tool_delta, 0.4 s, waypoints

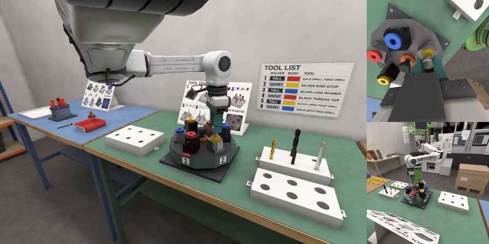R 109 247 572, 0 100 0, 15 0 -99, 29. Base. Camera 415, -1 36 93, 100 4 0

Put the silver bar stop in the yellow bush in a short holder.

R500500500500500500516 B500500500
